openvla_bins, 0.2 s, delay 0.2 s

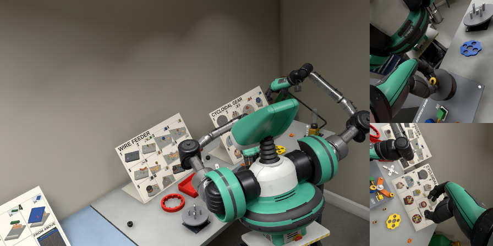R 444 -111 1843, 5 68 73, -95 -19 24, 32, tips 15 23 124, 24 70 125, 6 70 125, -10 40 66, -22 39 60. L 295 205 1768, 14 87 47, -12 -45 88, 20, tips 15 -29 124, 24 -64 125, 5 -63 125, -10 -43 56, -22 -42 51. Base. Camera 1169, -12 -87 -48

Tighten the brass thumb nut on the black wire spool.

128 128 128 128 128 128 86 128 128 128 128 128 128 128 128 128 128 128 128 128 128 128 127 128 128 116 50 85 66 128 129 128 128 127 128 128 127 128 128 128 128 128 128 128 128 128 128
